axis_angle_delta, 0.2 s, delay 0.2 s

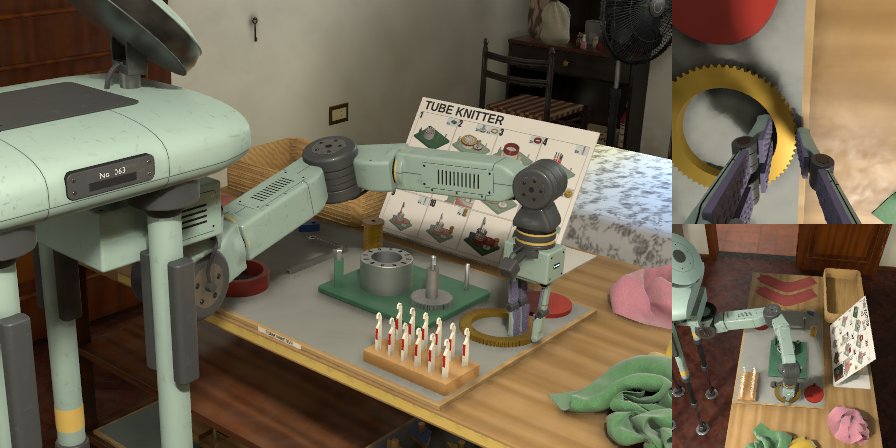R 676 -329 32, 0 0 -100, 0 -100 0, 22. Base. Camera -648 -1124 763, 69 64 -34, 68 -73 1

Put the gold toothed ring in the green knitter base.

position: 0.0 0.1 3.8; gripper: 0.0
base: 0.0 0.0 0.0
